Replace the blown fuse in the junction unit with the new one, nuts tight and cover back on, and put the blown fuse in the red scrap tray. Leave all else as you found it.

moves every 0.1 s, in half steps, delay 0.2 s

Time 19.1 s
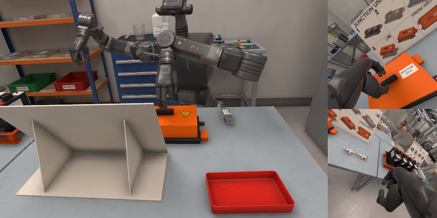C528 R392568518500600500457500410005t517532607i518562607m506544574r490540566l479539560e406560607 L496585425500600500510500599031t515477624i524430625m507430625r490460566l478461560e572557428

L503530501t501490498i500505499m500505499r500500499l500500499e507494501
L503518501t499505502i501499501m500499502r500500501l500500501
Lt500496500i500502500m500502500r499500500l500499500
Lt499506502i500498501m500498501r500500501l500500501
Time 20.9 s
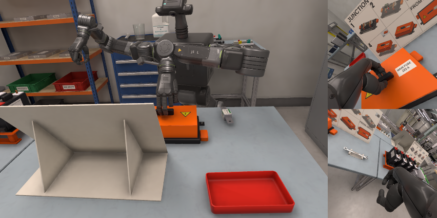C528 R392568518500600500457500410005t517532607i518562607m506544574r490540566l479539560e406560607 L495593425500600500510500600010t516463623i524438625m506438625r490460561l479461555e574554429

L504474507i497517493r500499497l500499498e501472506
L501478497e499472507
L502474490e504472507
Re499504498 L502464490i498518493r500499499l500499499e501474511
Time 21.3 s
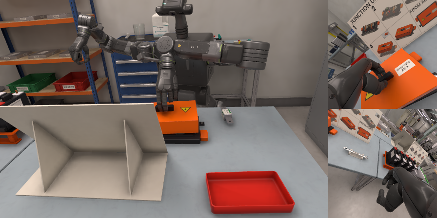C528 R392568518500600500457500410005t517532607i518562607m506544574r490540566l479539560e406560607 L495590426500600500510500599010t516463623i523438625m505439624r490459558l479460552e574549430

L503454492t503473487i499515494m501514493e501478506
L503448496t502477490i499513495m501512495r500499499l500499499e501476506
L502448499t501480492i499511496m500511496r499499499e499466512
L504466503t501483493m499509496r499499499e498472510
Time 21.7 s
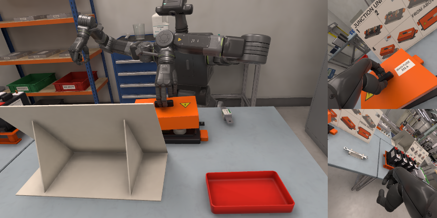C528 R392568518500600500457500410005t517532607i518562607m506544574r490540566l479539560e406560607 L495583424500600500510500599010t516464623i523438625m506439624r490458557l478459551e575544431

Lt500485494i499509497e501482506
Lt500486495m500508497r500499500
Lt500484494
Lt501482493i499510497m500509496
